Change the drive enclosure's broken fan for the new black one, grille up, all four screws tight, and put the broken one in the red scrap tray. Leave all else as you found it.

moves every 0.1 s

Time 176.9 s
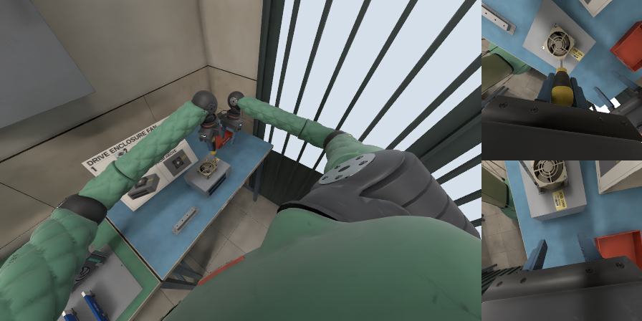C551 R483656413475590465418500558060e606620371 L469634380498600502523499597029e385616293 E462550

L500501499499499498500
hold
L500498499500500500500
L501497498e500495503
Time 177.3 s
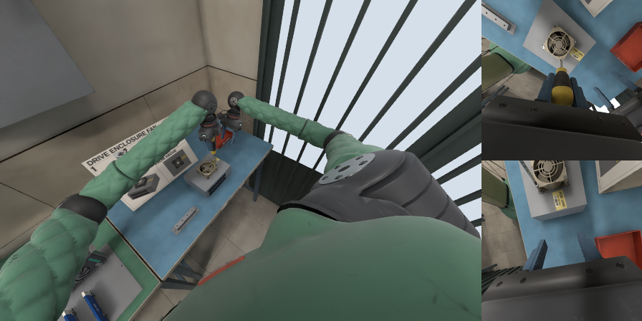C551 R483656413475590465419500558060e606620371 L469634380498600501522500597029e385616293 E462550

L501496498500500499500e497491504
L500494498500500498500e495487504
L500493498500501498500e495485505
L501495498500509500500e490474508
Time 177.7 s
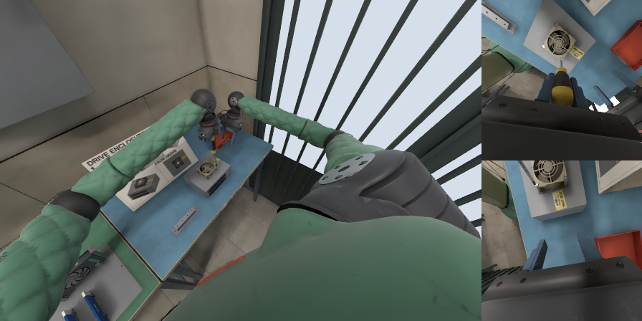C551 R483656413475590465418500558060e606620370 L469633380499600501524499597029e382611294 E462550

L501497499500520500500e484459511
L500497500500531500500e483452511
L498497500500539499500
L501498499500545500500e496478506
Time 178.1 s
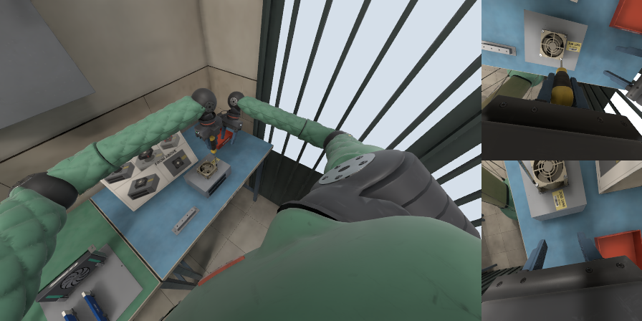C551 R483656413475590465418500558060e606620370 L469632380500600501567499574029e375595297 E462550

L501499498500549500500
L501497499500552500500
L501498498500552500500
L501498497501553500500e500484506
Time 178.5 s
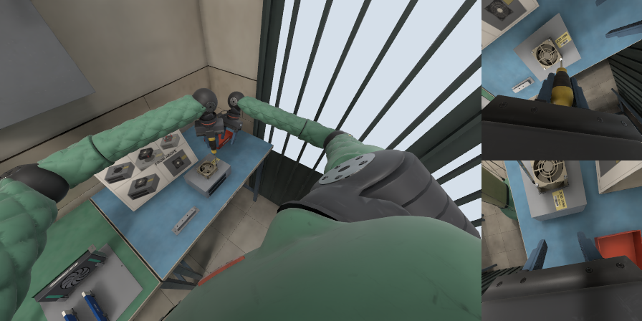C551 R483656413475590465418500558060e606620370 L471632380501600501600499507029e374588299 E462550

L501498497501552500500
L500498498500552500500
L501498497500553500500
L501498498500552500500e502487505
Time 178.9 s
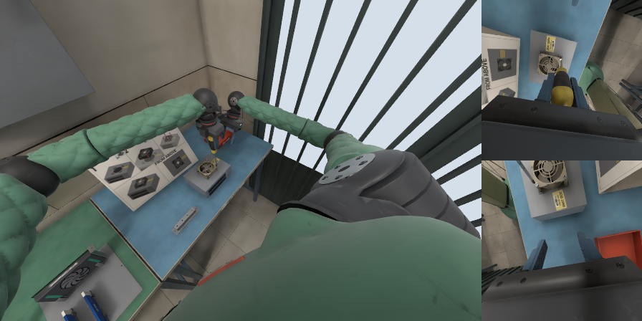C551 R483656413475590465418500558060e606620370 L471632379502600501576499435029e372582299 E462550

L500498498500553500500
L500498498500553500500
L499499496501553500500
L500498496501552500500e501489503
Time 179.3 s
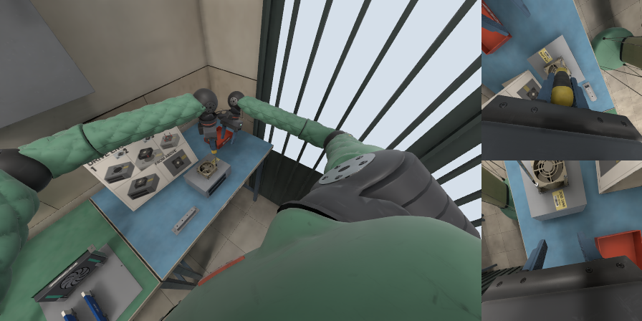C551 R483656413475590465418500558060e606620370 L471632378502600500507500400029e371577300 E462550

L499498497500553500500
L499498497500552500500
L499498497501553500500
L499498497501553500500e503503502
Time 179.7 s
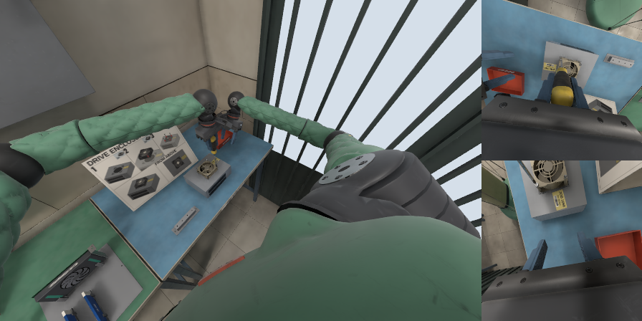C551 R483656413475590465418500558060e606620370 L470632378501600499434500424029e370572300 E462550

L499498498500552500500
L499498498500552500500
L498497498501554500500
L499499498501548500500
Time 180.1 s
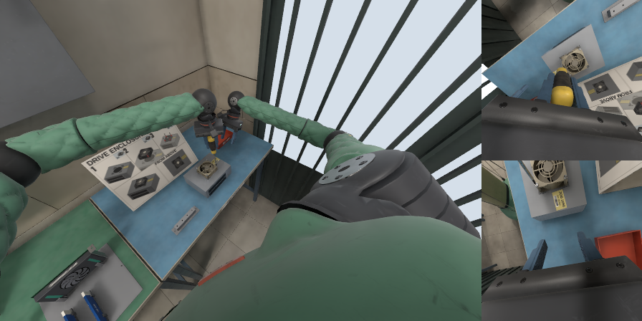C551 R483656413475590465418500558060e606620370 L469632378500600499400500492029e370571300 E462550

L499498499500538500500
L500498499500524500500e505496504
L500498499500512500500
hold
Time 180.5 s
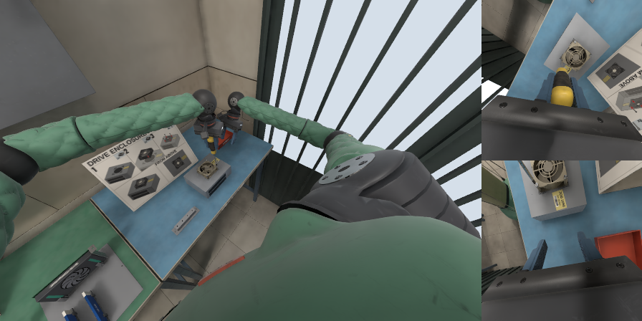C551 R483657413475590465419500558060e606620370 L469633378500600499403500523029e370569301 E462550

hold
hold
L499499498
L498501499
L498503499
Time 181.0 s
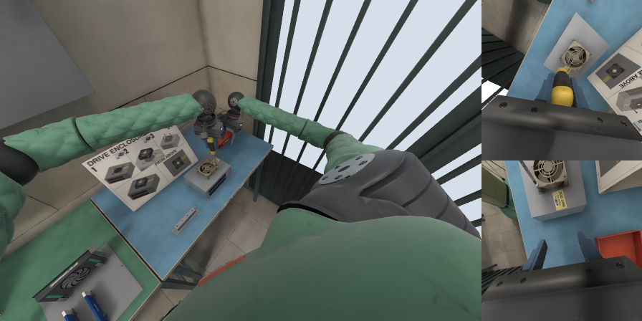C551 R483657413475590465418500558060e606620370 L469634378500600499403500522029e370569300 E462550

L499504499
L500504498
L500504498
hold
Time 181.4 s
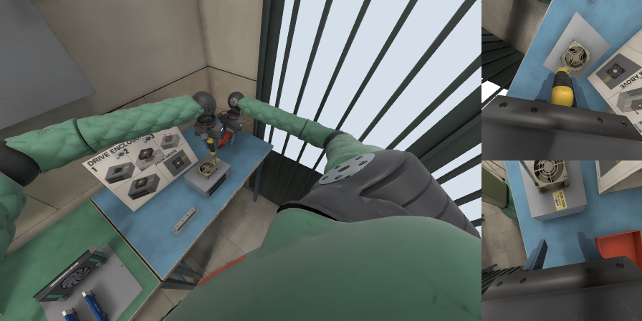C550 R483657413475590465419500558060e606620371 L469634378500600499403500522029e369570301 E462550

L500503499
L500502498500495500500
L500502498500486500500
L500502498500476500500
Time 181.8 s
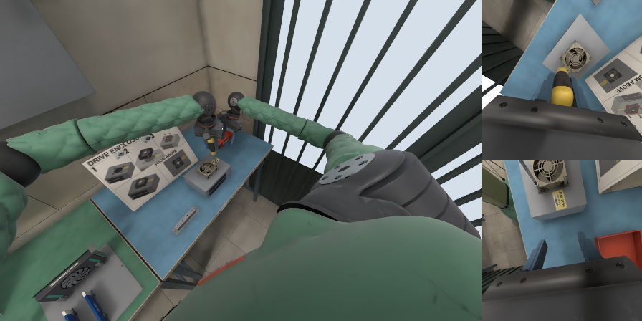C551 R483657413475590465418500558060e606621371 L469634378500600499400500509029e370571300 E462550

L500502498500468500500
L500501498500463500500
L500501498500462500500
L502501498500462501500
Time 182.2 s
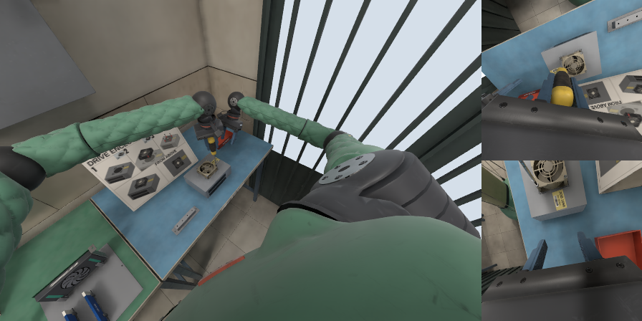C551 R483657413475590465418500558060e606621371 L469634378501600499409500458029e370574300 E462550

L502502498500462501500
L500501498500461500500
L499501498500461499500
L500502498500462500500
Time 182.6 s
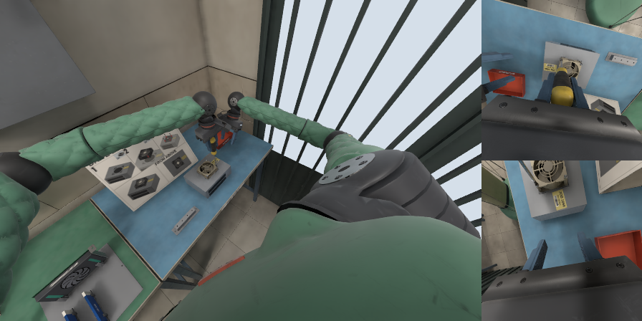C551 R483657413475590465419500558060e606620370 L470634378502600500446501416029e370578299 E462550

L500502498500462500500
L500501500499462500500
L500501500499462500500
L500502500499462500500
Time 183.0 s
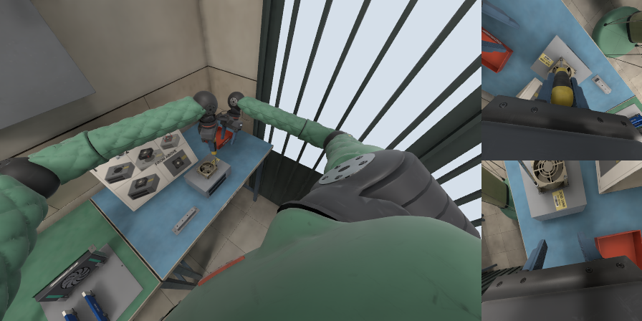C551 R483657413475590465418500558060e606620370 L471634379502600500497500400029e372583299 E462550

L500502498500461500500
L500502498500461500500
L500501498500463500500
L498501500499462499500
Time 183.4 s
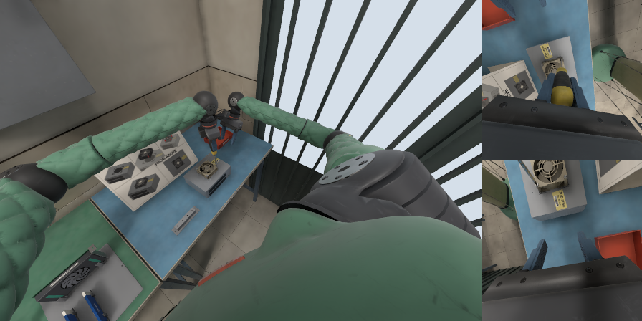C551 R483657413475590465418500558060e606620371 L471634379501600501551500414029e373588299 E462550

L498502499499461499500
L500502498500462500500
L499502498500462500500
L500501499499463500500
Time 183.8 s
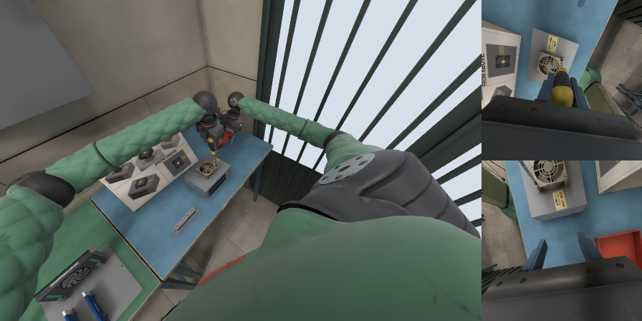C551 R483657413475590465418500558060e606620371 L470634380501600502589500454029e374594298 E462550

L498501499499462499500
L500502498500462500500
L499502498500461500500
L500502498500462500500
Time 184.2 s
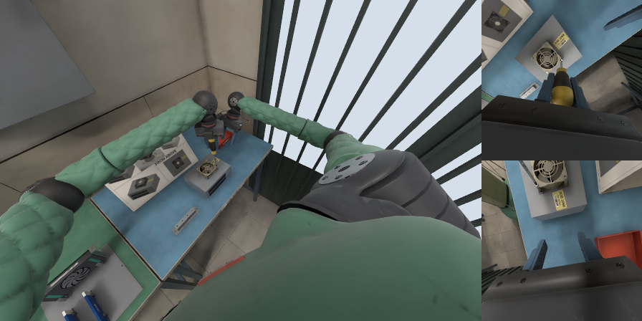C551 R483657413475590465418500558060e606620371 L470634380500600502600500509029e377600297 E462550

L499501498500462499500
L498501497500462499500
L499501497500462499500
L498502499499462499500
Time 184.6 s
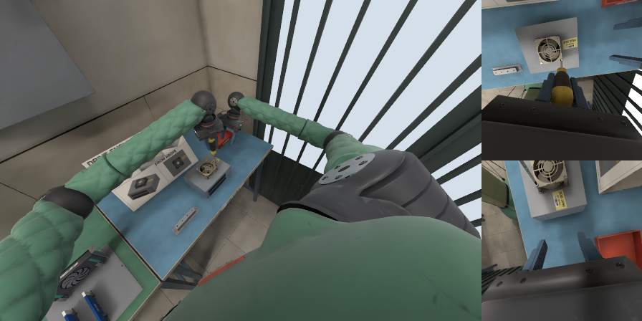C551 R483657413475590465418500558060e606621371 L469634380499600502580499560029e380608295 E462550

L500501499499462500500
L500501497500462500500
L500502496501464500500
L499502498500468499500
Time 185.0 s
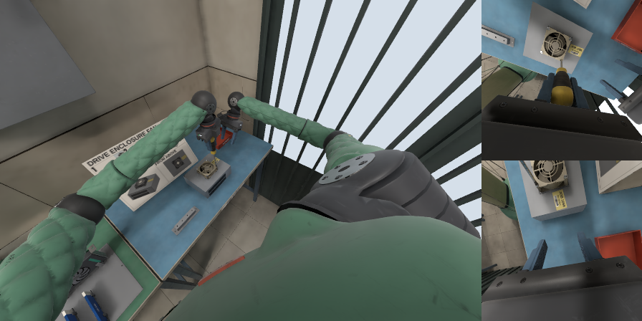C551 R483657413475590465418500558060e606621371 L469634380498600502539499592029e384615293 E462550

L499501498500475499500
L499501498500486499500
hold
hold
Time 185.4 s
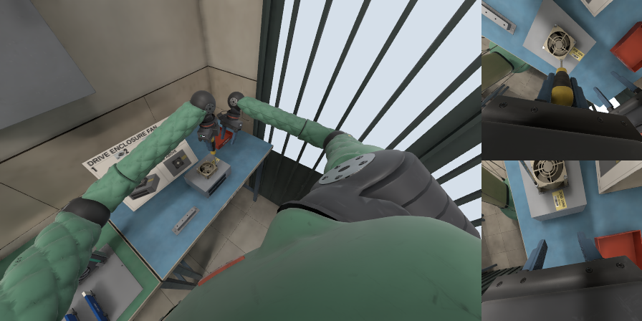C551 R483657413475590465418500558060e606621371 L468634380499600501522499598029e386619292 E462550

L500497498e500493504
L500496498e497488506
L500494498e496485507
L501494498500502500500e494483507
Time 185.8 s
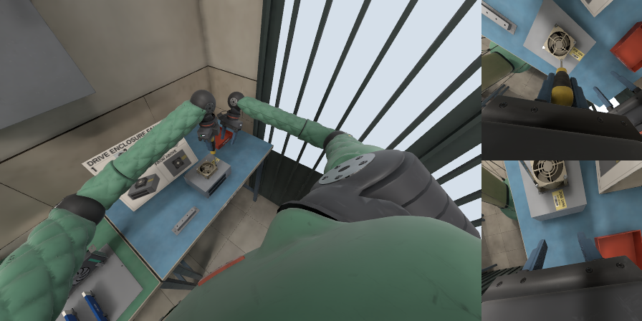C551 R483657413475590465418500558060e606621370 L468633380499600501522499597029e384616293 E462550

L501494499500511500500e488470510
L500497499500522500500e481456511
L500497500500533500500e482454511
L500497499500540500500
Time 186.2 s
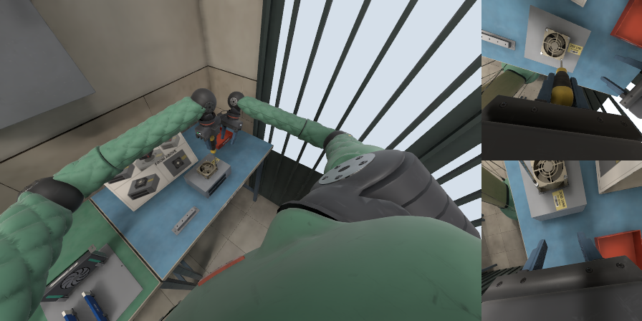C551 R483656413475590465418500558060e606620370 L469632380499600501557500582029e377599296 E462550

L500498499500546499500e496479506
L500498499500550499500
L501498499500552500500
L502498498500553500500
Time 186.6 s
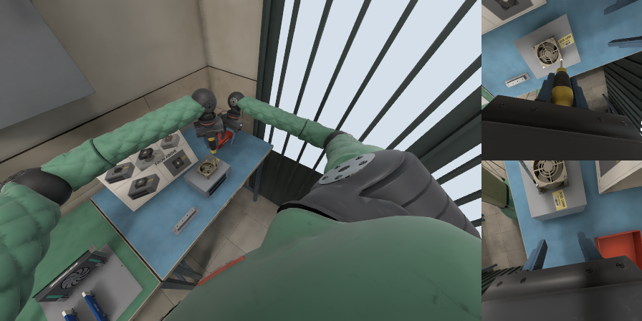C551 R483657413475590465418500558060e606620370 L470633380500600501598499522029e374591298 E462550

L501498497501552500500e500484506
L501498497501552500500
L501498498500552500500
L500498498500553500500
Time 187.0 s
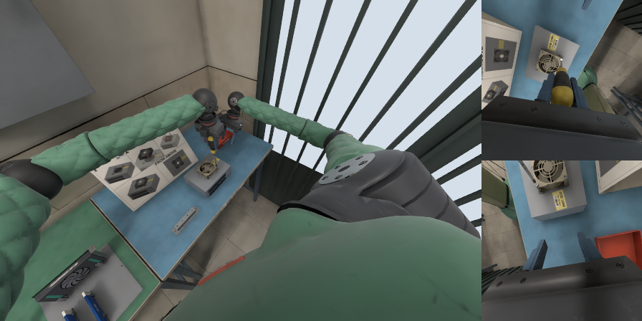C551 R483656413475590465418500558060e606620370 L471632380502600501585499447029e372584299 E462550

L500498498500552500500e501486505
L500498498500552500500
L501498496501553500500
L500498495501553500500
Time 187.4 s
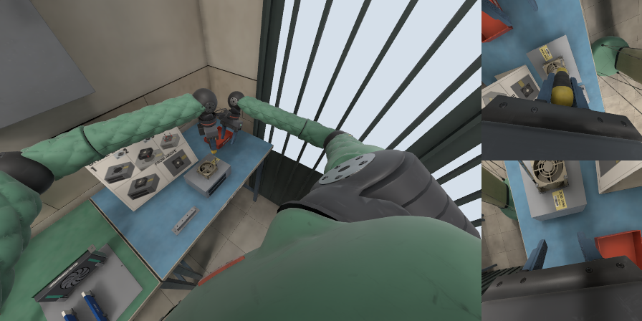C551 R483656413475590465418500558060e606620370 L471632378502600500523500403029e371578300 E462550

L499498496501552500500e502488504
L499498498500553500500
L499498498500553500500
L499498498500553500500
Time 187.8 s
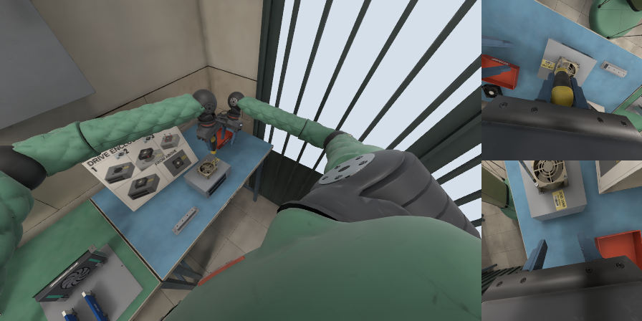C551 R483657413475590465418500558060e606620370 L470633378501600499447500415029e370574300 E462550

L499497497501554500500e503499503
L499498497501552500500
L498499497501553500500
L499498499500553500500
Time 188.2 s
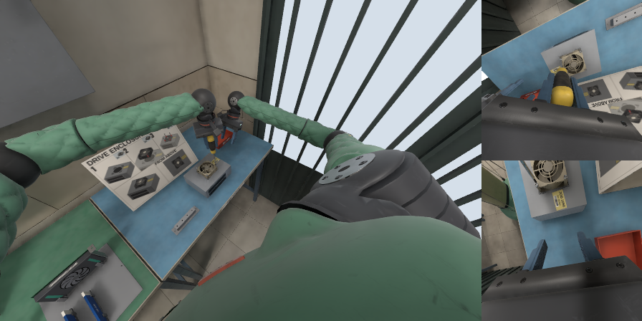C551 R483656413475590465418500558060e606620370 L469632378500600499403500477029e369571300 E462550

L499498498500546500500
L500498499500534500500
L499498498501522500500
hold
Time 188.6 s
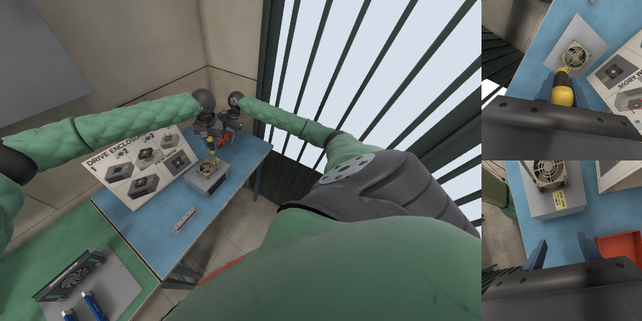C551 R483656413475590465418500558060e606620370 L469632378500600499402500522029e369569300 E462550

L500498499500502500500
hold
hold
L500500498
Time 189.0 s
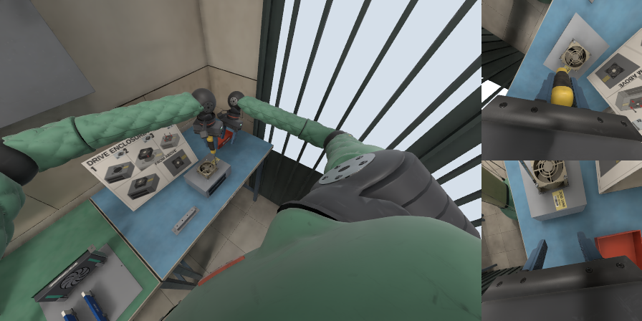C551 R483656413475590465418500558060e606620370 L469632378500600499402500522029e369569300 E462550

L500501498
L500503499
L500504499
L500504498
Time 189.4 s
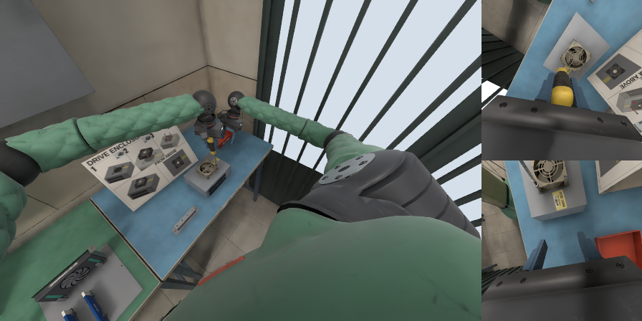C551 R483656413475590465418500558060e606620371 L469634378500600498402500522029e370570300 E462550

L500503498
hold
L500502499
L500502499500494500500
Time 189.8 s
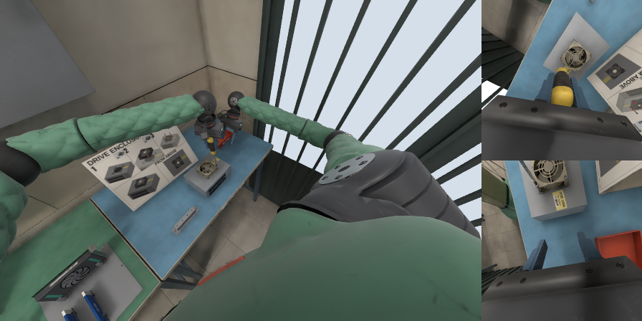C550 R483656413475590465419500558060e606620371 L469634379499600499402500521029e370570301 E462550

L501502499500484500500
L501502497501474500500
L501502498501467500500
L500501499500464499500
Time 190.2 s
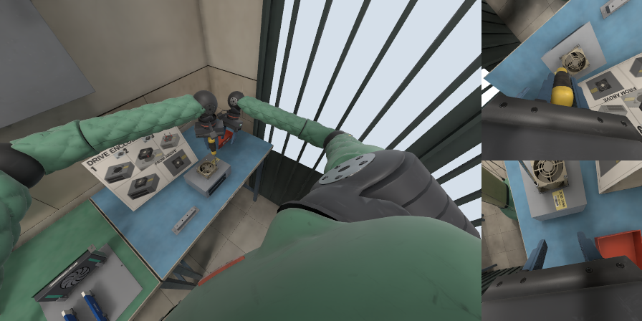C551 R483656413475590465418500558060e606620371 L470634378499600498402499481029e370572301 E462550

L500501499500462499500
L500502498501462499500
L501502498501461500500
L501501499500461500500
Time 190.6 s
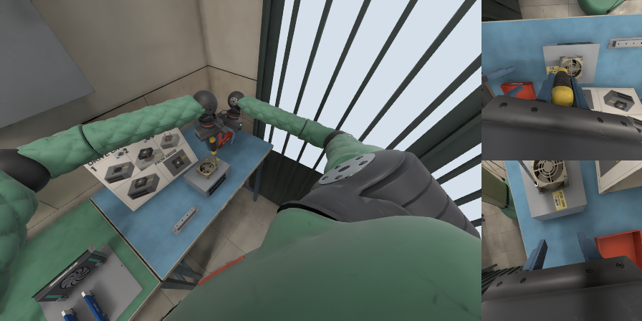C551 R483656413475590465418500558060e606620371 L470634378500600499427500432029e371576300 E462550

L501501499500462500500
L499502499500462499500
L499502499500462499500
L499502499500462499500
